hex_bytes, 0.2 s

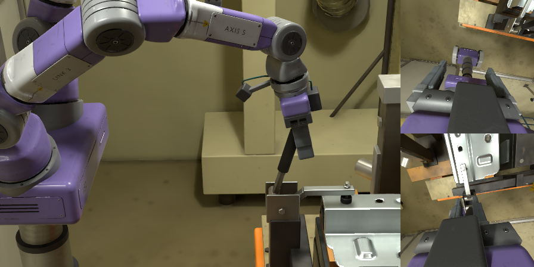R 168 628 1097, 21 98 0, -4 0 -100, 26. L 9 455 1329, 0 100 0, -4 0 -100, 94. Camera 1744, -2 47 88, 100 5 0

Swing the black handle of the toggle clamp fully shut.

8068027FF7F880F80BD31800800800800800800000
